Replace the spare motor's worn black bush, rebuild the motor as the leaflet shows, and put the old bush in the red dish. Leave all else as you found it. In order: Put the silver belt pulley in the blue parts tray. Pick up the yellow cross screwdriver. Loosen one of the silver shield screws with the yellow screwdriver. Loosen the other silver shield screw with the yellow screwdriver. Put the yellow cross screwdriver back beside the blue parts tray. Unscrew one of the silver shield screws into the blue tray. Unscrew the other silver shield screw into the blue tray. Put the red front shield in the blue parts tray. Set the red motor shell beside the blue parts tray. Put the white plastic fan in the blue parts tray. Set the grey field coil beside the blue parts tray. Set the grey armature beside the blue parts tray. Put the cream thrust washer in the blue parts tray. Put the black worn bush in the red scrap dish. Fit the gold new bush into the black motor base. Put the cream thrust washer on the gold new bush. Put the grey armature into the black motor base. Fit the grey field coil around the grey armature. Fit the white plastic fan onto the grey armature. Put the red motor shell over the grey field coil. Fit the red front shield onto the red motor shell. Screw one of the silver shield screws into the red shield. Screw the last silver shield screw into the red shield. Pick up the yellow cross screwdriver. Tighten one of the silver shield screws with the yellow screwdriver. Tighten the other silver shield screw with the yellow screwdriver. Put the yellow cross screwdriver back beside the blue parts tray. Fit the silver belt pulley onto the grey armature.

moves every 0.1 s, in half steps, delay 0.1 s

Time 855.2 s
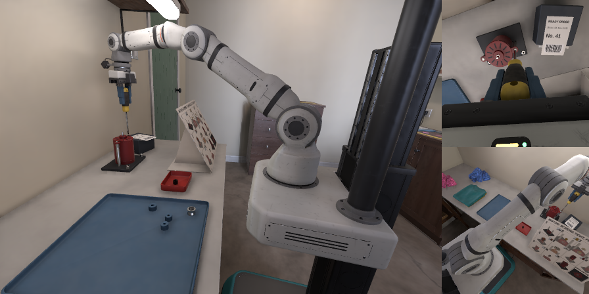C519 R399532474501600501508499600031e481474432

R500498498500410500500
R500498500500408500500
R500500500500428500500
R500498500500462500500
hold
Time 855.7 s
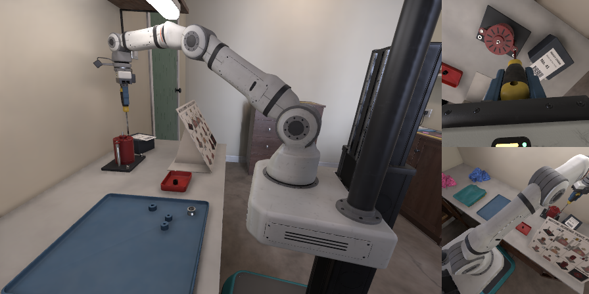C519 R399532475500600501441499581031e481474432

hold
hold
hold
hold
R502502500
R502504500
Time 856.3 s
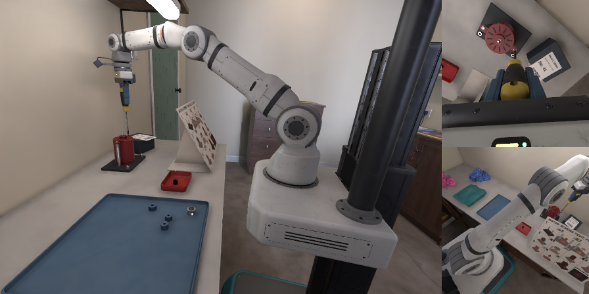C519 R399532475500600501440499580031e481474432

R500506500
R500506502
R500506500
R502506500
R500506500
